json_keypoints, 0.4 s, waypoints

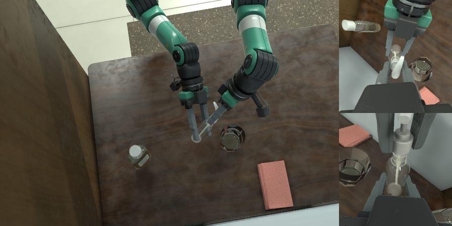R 572 -16 132, 89 4 -46, 27 -85 45, 34. L 551 23 217, 18 -42 -89, -56 70 -45, 21. Camera 829 -91 1245, -29 -1 -96, 16 99 -6
{"right": {"points": [465.8, -20.7, 186.8, 564.9, 7.1, 119.4, 579.6, -39.1, 144.0]}, "left": {"points": [528.6, 73.5, 323.0, 539.0, 37.2, 207.2, 562.2, 8.3, 225.8]}}

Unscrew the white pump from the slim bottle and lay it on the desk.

{"right": {"points": [477.2, -47.9, 133.4, 577.3, -23.6, 68.0, 589.6, -61.9, 87.9]}, "left": {"points": [518.9, 96.7, 367.9, 535.1, 52.4, 257.1, 546.0, 38.2, 266.1]}}
